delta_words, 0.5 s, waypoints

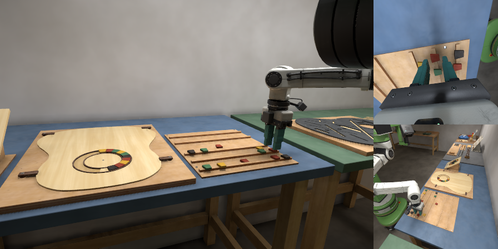R 306 268 763, 0 100 0, 37 0 -93, 34. Base. Camera 295, 1 27 96, 100 -4 0

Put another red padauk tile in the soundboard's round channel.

R down 11 away 1 cw 1 close 21 B500500500
